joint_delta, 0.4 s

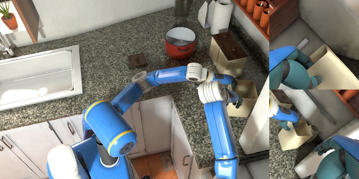R joints 111 52 -50 86 -97 108 -123, 544 -83 316, 0 0 -100, 100 0 0, 96, tips 15 -12 123, 21 106 124, 4 106 125. L joints 78 44 -35 88 57 -67 26, 709 51 196, 39 -20 -90, -80 42 -44, 0, tips 16 -43 122, 21 -55 124, 4 -57 124. Torso joints 454. Base. Camera 33 -492 1188, 21 61 -77, 90 -44 -10

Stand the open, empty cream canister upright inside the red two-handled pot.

R500501501502500500501500 L489584549501530469480500t503481491i499515493m501509495 B500500500
